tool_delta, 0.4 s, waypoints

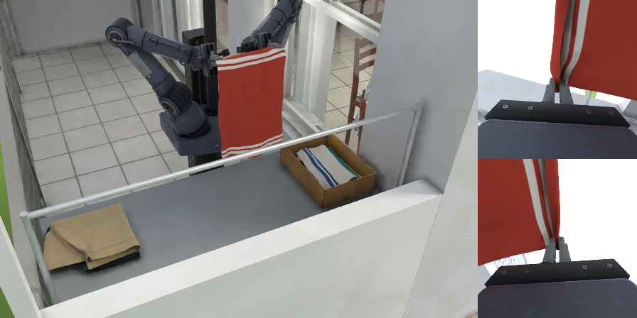R -70 745 1538, 41 -35 -85, -15 -94 31, 6. L 139 748 1637, 41 -34 -85, 14 94 -31, 8. Base. Camera 2143, 0 60 80, 100 0 0

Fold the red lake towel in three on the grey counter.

R500500500500500500501 L500500500500500500496 B500500500
